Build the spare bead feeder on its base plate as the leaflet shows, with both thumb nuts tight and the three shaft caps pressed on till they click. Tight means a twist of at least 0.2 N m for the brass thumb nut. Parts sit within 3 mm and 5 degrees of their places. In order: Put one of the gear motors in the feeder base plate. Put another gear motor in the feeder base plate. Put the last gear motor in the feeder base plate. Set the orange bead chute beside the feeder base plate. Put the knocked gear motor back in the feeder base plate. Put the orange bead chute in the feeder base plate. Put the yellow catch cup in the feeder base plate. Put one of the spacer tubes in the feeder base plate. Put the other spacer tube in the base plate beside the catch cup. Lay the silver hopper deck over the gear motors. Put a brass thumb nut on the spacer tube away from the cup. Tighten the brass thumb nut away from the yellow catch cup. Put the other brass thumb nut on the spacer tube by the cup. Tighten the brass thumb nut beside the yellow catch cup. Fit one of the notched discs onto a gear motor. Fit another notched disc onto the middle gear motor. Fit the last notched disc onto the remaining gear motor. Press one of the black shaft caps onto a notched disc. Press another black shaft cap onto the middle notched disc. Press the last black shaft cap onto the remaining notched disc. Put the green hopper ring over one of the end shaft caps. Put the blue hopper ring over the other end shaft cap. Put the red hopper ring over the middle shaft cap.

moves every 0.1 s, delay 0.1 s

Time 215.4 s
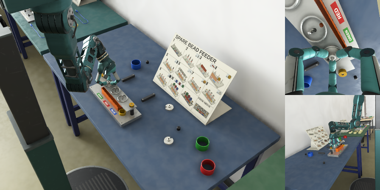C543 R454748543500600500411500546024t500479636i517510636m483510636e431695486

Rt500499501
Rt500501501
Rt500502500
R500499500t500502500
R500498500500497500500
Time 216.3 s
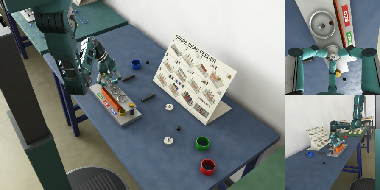C543 R454748543500600500401500514028t500478636i519511636m481511636e431696482

R500500499501457500500
R500500499501457500500
R500500500500458500500
R500500500500458500500
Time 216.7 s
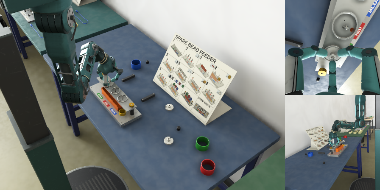C543 R454748543500600500413500451028t500478636i519511636m481511636e430697471

R500500500501457500500
R500500499501460500500
R500500499501475500500
R500500499
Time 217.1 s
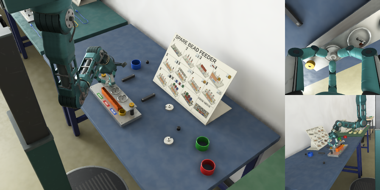C543 R454748543500600500455500411028t500478636i519511636m481511636e428697465

hold
hold
hold
Rt500505500i496497500m504497500
hold
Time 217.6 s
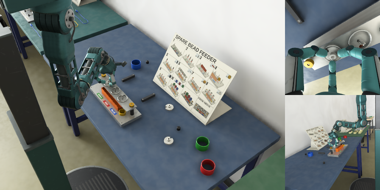C543 R454748543500600501457500410028t500478636i519511637m481511637e428697464

Rt500504500i496497500m504497500
Rt500504500i496497500m504497500
Ri496497500m504497500
Rt500504500i495497500m505497500
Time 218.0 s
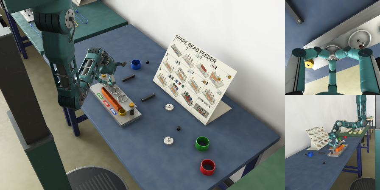C543 R454748543500600500457500410015t500484636i514508637m486508637e428697464

Rt500499500i500500499m505497500
Rt500501499i497498498m502499498
Rt500504497i494496495m505497495
Ri493496495
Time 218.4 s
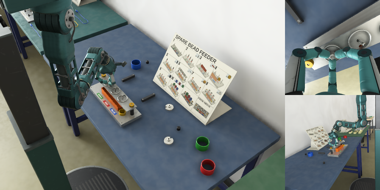C543 R453748543500600500457500410012t500485636i513507637m489506637e428697464

hold
hold
hold
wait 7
R500500500500509500500
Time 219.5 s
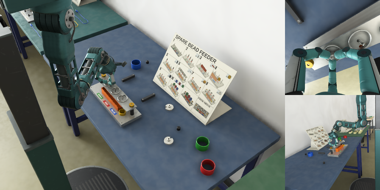C543 R454748543500600500457500410011t500486636i512507636m489506636e428697464

R500500500499526500500
R500500501499539500500
R500500501500544500500t500504497i494495495m505497496
R500500501500544500500i493495495m506496495
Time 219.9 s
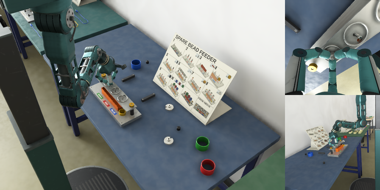C543 R453748543500600500430499429011t500486636i512507636m489506636e429697466

R500499501500544500500t500505497i492494495m507496495
R500499501500543500500i492494494
R500500501500543500500i492494494
R500500500499543500500i492494494
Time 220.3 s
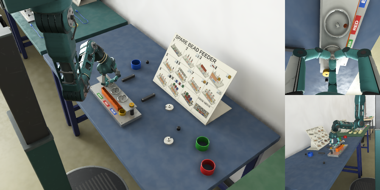C543 R454748543500600501401500486011t500486635i512507636m489506636e430697475

R501500500499543500500
R501500500499533500500
R500500500499517500500
hold
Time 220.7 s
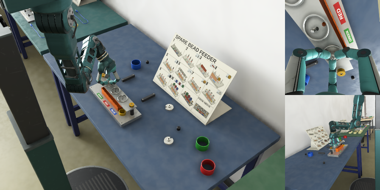C543 R454748543500600500410500544011t500486635i512507636m489506636e431695485

hold
hold
Rt500503498i495496496m504497497
Rt500501499i498499499m502499499
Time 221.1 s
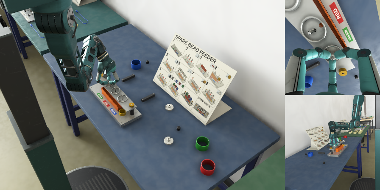C543 R454748543500600500412500548011t500486635i512507636m489506636e431695486

Rt500499500i501500500m499500500
Rt500499500m499501500
Rt500498500i501501500m498501500
Rt500497500i502501500m498501500
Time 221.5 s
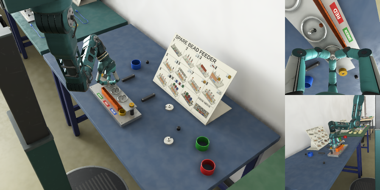C543 R454748543500600500412500548014t500484636i514508637m488507636e431695486

Rt500494500i505503500m494503500
Ri505503500m494503500
hold
Rt500499501
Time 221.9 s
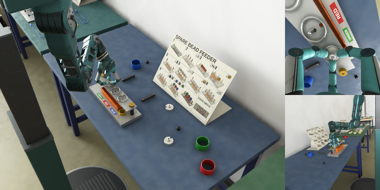C543 R454748543500600500412500548025t500479636i518510637m482510636e431695486

hold
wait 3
R500500500500499500500
R500500500500492500500
R500500500501485500500
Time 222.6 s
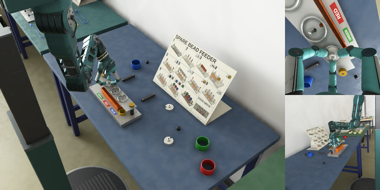C543 R454748543500600500411500546027t500478637i519511637m481511636e431695486

R500500500500482500500
R500500500500481500500
R500500500500481500500
R500500499500483500500
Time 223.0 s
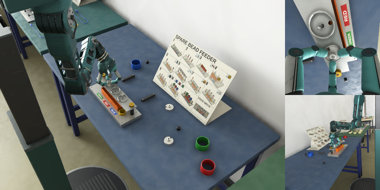C543 R454748543500600500402500520027t500478637i519511637m481511636e431696482

R499500500501489500500
hold
hold
hold
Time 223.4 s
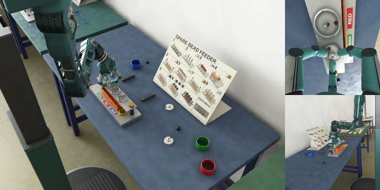C543 R454748543500600500400500507027t500478637i519511637m481511636e430696479

Rt500506500i495497500m504498500
hold
Rt500505500m504498500
Rt500504500i495497500m504498500
Rt500504500i495497500m504498500
